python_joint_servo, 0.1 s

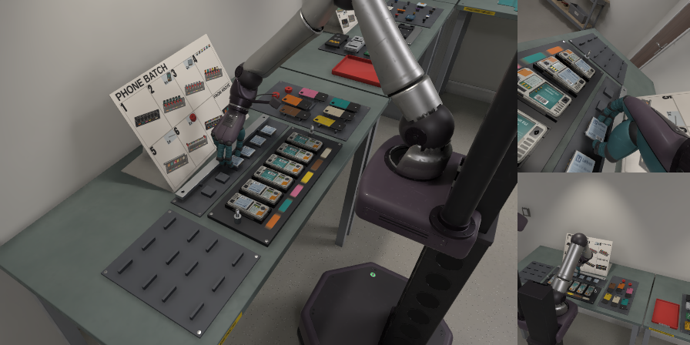R joints 10 44 15 95 38 48 -117, 520 120 19, 1 0 -100, -1 100 0, 32, tips 15 22 124, 24 69 125, 6 69 125, -10 41 58, -21 41 53. Torso joints 680. Camera 5 819 737, 39 -64 -67, -85 -52 0
arm.servo_j([0.177, 0.763, 0.257, 1.661, 0.655, 0.840, -2.040])
arm.gripper.move(0.032)
arm.move_thumb(0.015, 0.022, 0.124)
arm.move_index(0.024, 0.069, 0.125)
arm.move_middle(0.006, 0.069, 0.125)
arm.move_ring(-0.010, 0.041, 0.058)
arm.move_little(-0.021, 0.041, 0.053)
torso.move(0.680)

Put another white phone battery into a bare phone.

arm.servo_j([0.182, 0.710, 0.263, 1.695, 0.656, 0.844, -2.031])
arm.gripper.move(0.018)
arm.move_thumb(0.016, 0.035, 0.121)
arm.move_index(0.023, 0.061, 0.124)
arm.move_middle(0.006, 0.065, 0.123)
arm.move_ring(-0.011, 0.042, 0.056)
arm.move_little(-0.021, 0.042, 0.051)
